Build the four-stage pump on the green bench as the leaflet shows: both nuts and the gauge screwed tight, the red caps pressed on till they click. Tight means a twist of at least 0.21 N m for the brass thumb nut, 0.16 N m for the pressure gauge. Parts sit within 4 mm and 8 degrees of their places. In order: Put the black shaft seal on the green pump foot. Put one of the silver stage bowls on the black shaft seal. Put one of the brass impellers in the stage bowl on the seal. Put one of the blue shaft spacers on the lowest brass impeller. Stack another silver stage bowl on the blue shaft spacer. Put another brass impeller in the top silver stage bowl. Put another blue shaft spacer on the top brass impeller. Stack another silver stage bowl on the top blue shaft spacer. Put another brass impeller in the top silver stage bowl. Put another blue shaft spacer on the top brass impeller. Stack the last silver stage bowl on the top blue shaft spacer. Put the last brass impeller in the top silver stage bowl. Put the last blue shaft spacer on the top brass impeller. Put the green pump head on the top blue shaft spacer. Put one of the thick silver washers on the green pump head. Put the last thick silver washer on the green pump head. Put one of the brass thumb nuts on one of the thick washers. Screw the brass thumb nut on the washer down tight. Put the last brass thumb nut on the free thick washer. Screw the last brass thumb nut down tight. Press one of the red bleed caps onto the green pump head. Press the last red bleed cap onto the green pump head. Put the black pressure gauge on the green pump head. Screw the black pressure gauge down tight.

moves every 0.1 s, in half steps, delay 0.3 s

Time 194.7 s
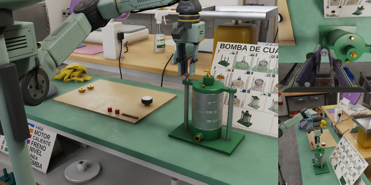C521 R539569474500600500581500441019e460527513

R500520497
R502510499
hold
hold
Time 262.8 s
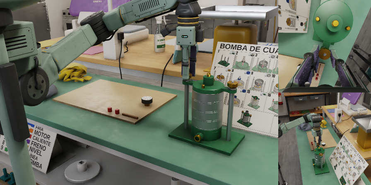C521 R538571474500600500464500407027e464539516

R499500498500492500500
R499500498500450500500
R500500500500406500500
R500500500502386499500
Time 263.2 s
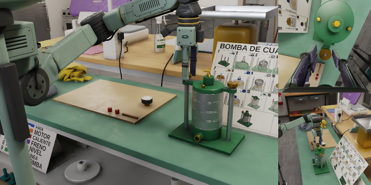C521 R539571474500600500465500406039e464539516

R500500500500382500500
R500498500499380498500
R500498500499378498500e482458489
R500498500500380500500
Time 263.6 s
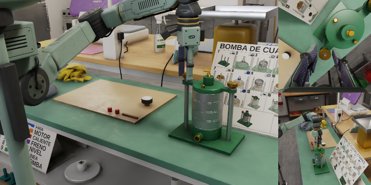C521 R538571474500600500521500402039e462535515

R500498500500382500500e495484494
R500500500500382500500
R500502500500380500500e500504503
R498500501500378500500e500504503
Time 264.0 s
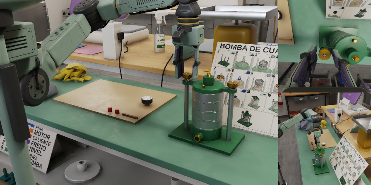C521 R538571474500600500584500446039e459527513

R500500500499380498500e502512506
R501500502500380500500
R500500500500380500500e501504502
R500500500500380500500e500500500
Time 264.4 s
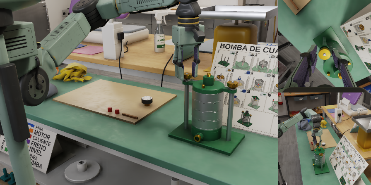C521 R538571474500600500591500541039e459526513

R500500500500382500500e501504502
R501500502500382500500e499496498
R500500500500380500500e498502501
R498500501500380500500e499496498
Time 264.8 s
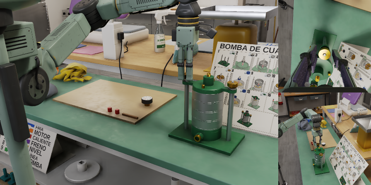C521 R538571474500600500536500593039e459527513

R500500500500380500500e501504502
R500500500500380500500e500498500
R500500500500380500500e503502500
R500500500500380500500e499496498
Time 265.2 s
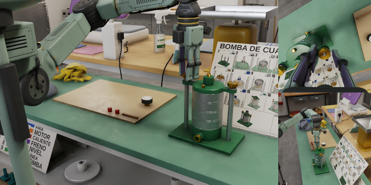C521 R539571474500600500451500587039e459526513

R500500500500380500500e502502499
R500500500500378500500
R500500500500390500500e493478492
R500500500500430500500
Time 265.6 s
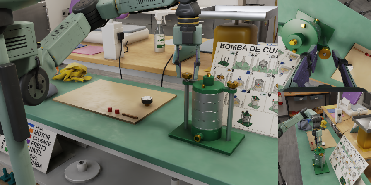C521 R539571474500600500400500506039e459526513

R500500500500472500477
hold
hold
hold
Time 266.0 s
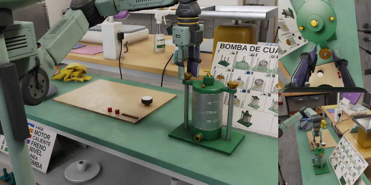C521 R538571474500600500423500437039e458523512

hold
hold
hold
hold
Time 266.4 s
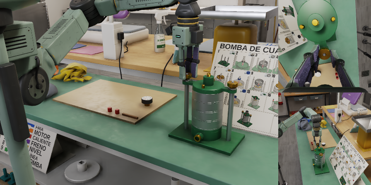C521 R538571474500600500424500435028e458523512

R503500503500508500500
R503500503500550500500
R501500502500594500500
R501500502500616500500
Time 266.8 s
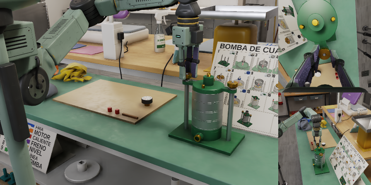C521 R538571474500600500424500435027e458523512

R501500502500620500500
R501500502500620500500e515542511
R501500502500620500500
R503502500500620500500
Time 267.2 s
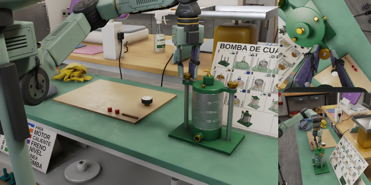C521 R538571474500600500403500475027e459528514

R502502499500622500500e503506500
R500502500500620500500
R499502498500620500500e497494500
R499502498498622501500
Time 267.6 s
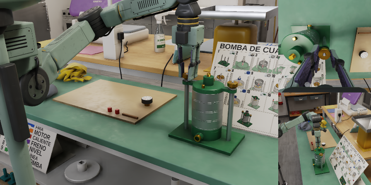C521 R538571474500600501427500569027e462536516

R497502500501620502500e503504500
R498502501501620502500e499496498
R498500501501620502500
R498500501501618502500e499494498
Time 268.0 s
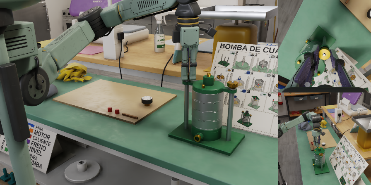C521 R539571474501600500508500600027e462536516

R498500501501622502500
R498500501501622502500e499494498
R498500501501620502500e499496498
R500500503501622502500e503504500
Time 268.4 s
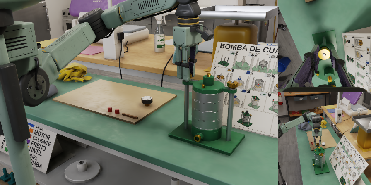C521 R539571474501600500581499558027e462536516

R500500503501620502500e500498500
R500500503501622502500
R500500503501620502500e496492498
R500500503500622500500
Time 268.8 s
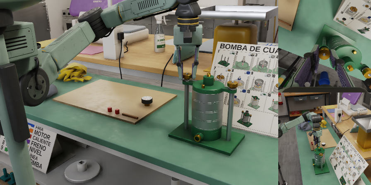C521 R539571474500600500596500473027e463536516

R501500504500620500500e504512502
R501500504502622499500e500500500
R501500504502614499500e497494500
R501500504502570499500
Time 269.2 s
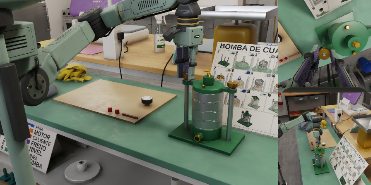C521 R538571474500600500550500413027e462536516

hold
hold
R503500503502500499500
hold
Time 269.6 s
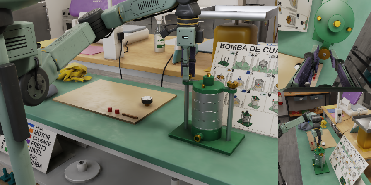C521 R538571474500600500466500406027e463537516

hold
R503500503500498500515
R503500503500498500512
hold
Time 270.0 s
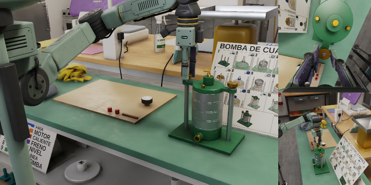C521 R538571474500600500464500407027e463537516

hold
R499500498502492499500
R500500500502450499500
R500498500500406500500
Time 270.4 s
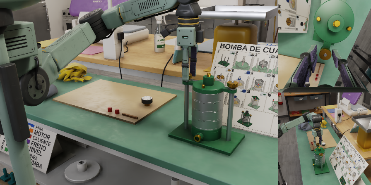C521 R539571475500600499465499406039e463537516

R500498500500384500500
R500500500500380500500
R500502500500380500500
R500500500499380498500
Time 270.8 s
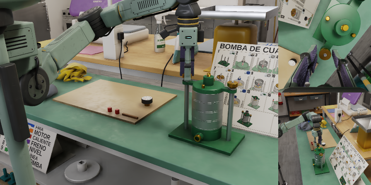C521 R538571474500600500499500400039e462534515

R500500500499378498500e493484495
R500500500500382500500e499496498
R501500502500380500500e503504500
R500498500500380500500e500500500
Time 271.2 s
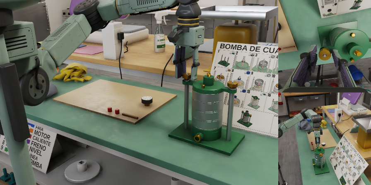C521 R539571474500600500578500437039e459527514

R500500500500380500500e500502500
R500500500500382500500e499496498
R501500502500380500500e498502501
R500498500500382500500e498500501
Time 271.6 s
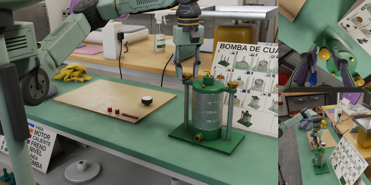C521 R538571474500600500598500521039e459527513

R500500500500382500500e503502500
R500500500500380500500e499496498
R500500500500380500500e500500500
R500500500502380499500e502498499
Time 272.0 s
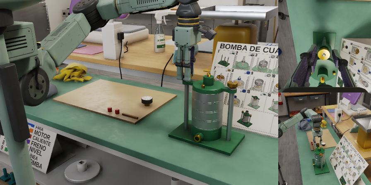C521 R539571474500600500546500589039e459527513

R502500499500378500500e500500500
R500500500500378500500e501506502
R499500498500380500500e500504503
R499502498500380500500e500504503
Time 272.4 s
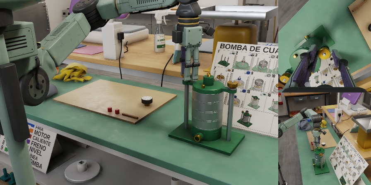C521 R539571474500600500460500592039e459527513

R500500500500380500500e500500500
R498500501500380500500e496492498
R498500501500382500500e497496500
R500500500500388500500
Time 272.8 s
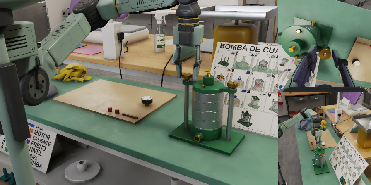C521 R539571474500600500407500537039e459527514

R500500500500430500500
R500500500500474500477
R500500500
hold
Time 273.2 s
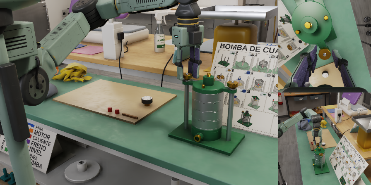C521 R538571474500600500413500452039e458525513

hold
hold
hold
hold
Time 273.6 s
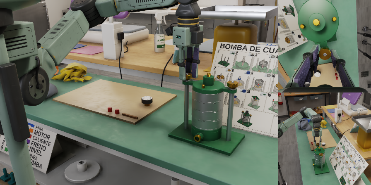C521 R538571474500600500425500434029e458524513

hold
R501500502500508500500
R501498502500550500500e507522508
R501498502502594499500
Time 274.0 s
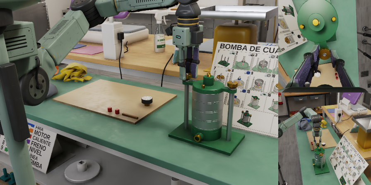C521 R538571474500600500425500434028e458524513

R501498502499616498500
R501498502499622498500
R501498502500622500500
R503498500500618500500e517536507
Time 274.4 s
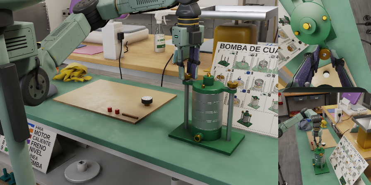C521 R538571474499600500411499454027e459528514

R503498500500622500500e510518502
R503498500500624500500e503506500
R501500502499620498500e497496500
R501500502499622498500e496496501
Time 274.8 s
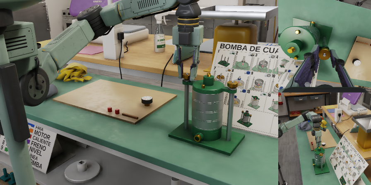C521 R538571474499600500408499539027e462535516

R501500502500622500500
R501500502500618500500e497498500
R501500502500620500500
R500498503500620500500e498500501
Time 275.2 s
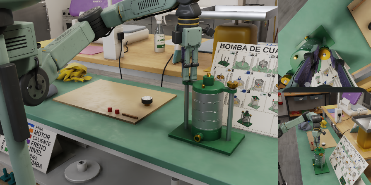C521 R538571474500600500474500596027e462535516

R500500503500622500500e498498501
R498500501500618500500e498500501
R501500502500620500500e499494498
R501500502500618500500
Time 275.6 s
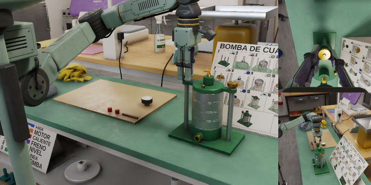C521 R539571474500600500558500581027e463536516

R501500502500622500500e499496498
R501500502500622500500e499496498
R500500503502620499500e499494498
R500500503502618499500e497494500
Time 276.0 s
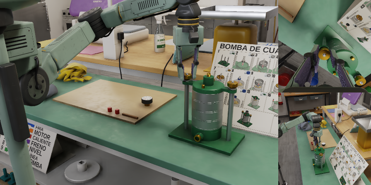C521 R539571474500600500600500507027e463536516

R500500503502618499500
R500500503502620499500e500500500
R503500503500620500500e502498499
R503500503500612500500
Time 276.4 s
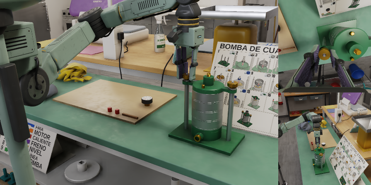C521 R538571474500600500559500420027e462535516

R503498503502572499500
R503498503502524499500
hold
hold
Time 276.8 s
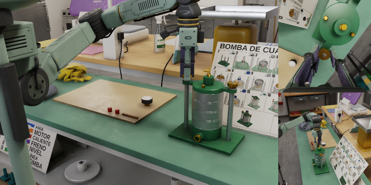C521 R538572474500600500476499403027e463537516

R503498503502500499515
R503498503502500499512
hold
R500500500500498500500
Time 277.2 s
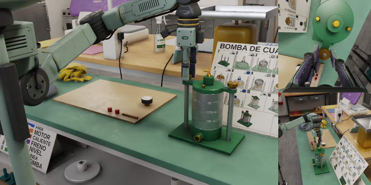C521 R538572474500600500465500406027e463538516

R500500500500490500500
R500500500500454500500
R498500501500412500500
R498500501500390500500
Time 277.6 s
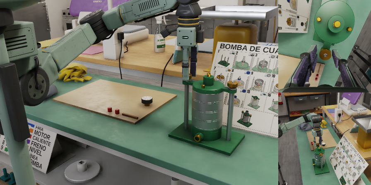C521 R539571474500600500466500406039e463538516

R498500501500388500500
R500500500500388500500
R500500500500388500500
R500500500499388498500
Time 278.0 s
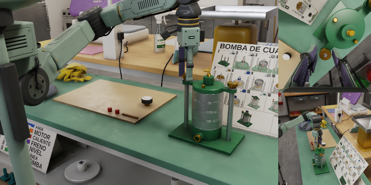C521 R539571475500600500519500402039e462534515

R500500500499388498500e493488498
R499500498500388500500
R500500500500388500500e502502499
R500500500500388500500e500502500
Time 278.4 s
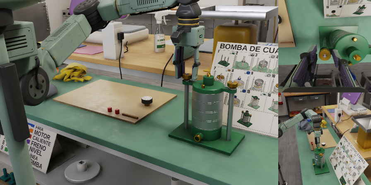C521 R539571475500600500585500448039e459527514

R500502500500386500500e503510503
R500498500500386500500
R500500500500386500500e500498500
R501498502500388500500e500500500
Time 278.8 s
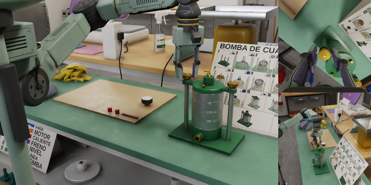C521 R538572474500600500596500527039e459527514

R500500500500388500500e503508503
R500500500500386500500e500502500
R499502498500388500500e501502502
R500502500500388500500e500500500
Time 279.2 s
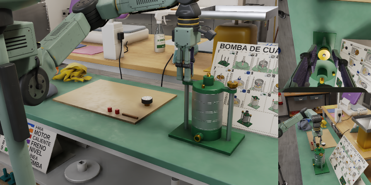C521 R539571474500600500544500590039e459527513

R500500500500388500500e496494498
R500500500500388500500e500500500
R500498500500388500500e500498500
R500500500500388500500e503504500
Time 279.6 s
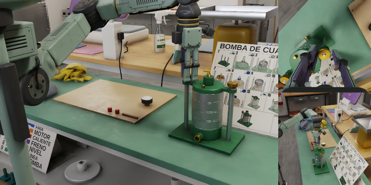C521 R539572474500600500463500593039e459527514

R500500500500388500500e502500499
R502500499500388500500e503504500
R503498500500394500500
R503498500500436500500
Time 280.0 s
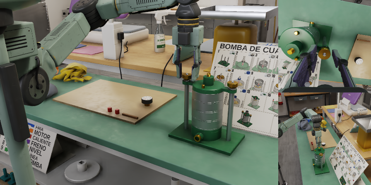C521 R538572475500600500406500534039e459527514

R500498500500474500477
hold
hold
hold
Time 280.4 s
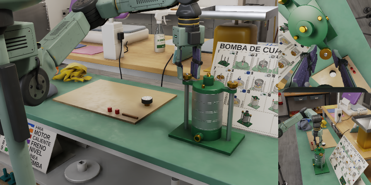C521 R539571475500600500406500467039e458525513

hold
hold
hold
hold
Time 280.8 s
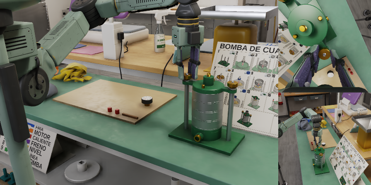C521 R538571474500600500406500465028e458525513

R504500502502508499500
R504500502502550499500e509522508
R504500502500594500500
R504500502499616498500
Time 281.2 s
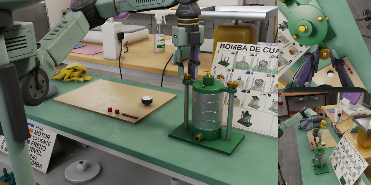C521 R538571474500600500406499465027e458525513

R503500500499622498500
R503500500499620498500
R503500500499622498500
R503500500499620498500e504508502
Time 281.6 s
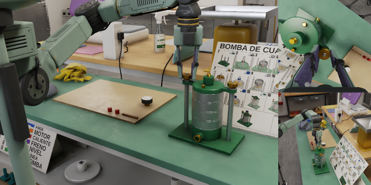C521 R538571474499600500402499521027e460531515

R503502500499624498500
R503502500499622498500e500500500
R502502499500622500500
R502502499500622500500e500502500
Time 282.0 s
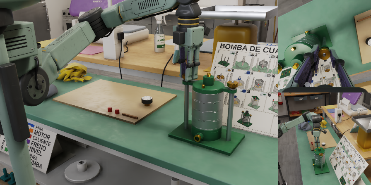C521 R538571474500600500454499589027e462535516

R502502499500622500500e497496500
R500502500500622500500
R500502500500618500500e500500500
R500502500500618500500e497496500
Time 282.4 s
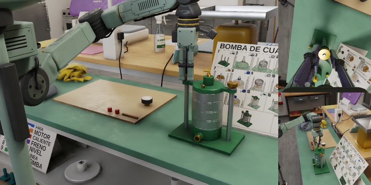C521 R539571474500600501540499592027e463536516

R500502500500620500500e497494500
R500502503500622500500e498500501
R500502503500622500500e500500500
R500502503501622502500e499496498
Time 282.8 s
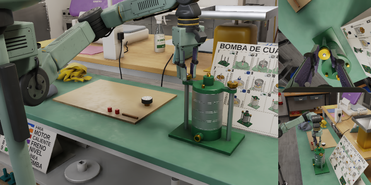C521 R539571474500600500593499537027e462536516

R500502503501620502500
R500502503501622502500e500502500
R500502503501612502500e500498500
R501502504502572499500
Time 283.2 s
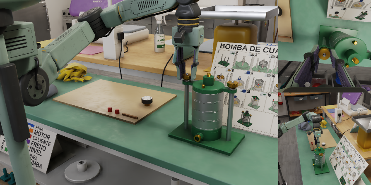C521 R539571474500600500587499451027e462535516

hold
hold
hold
R504500505500530500500
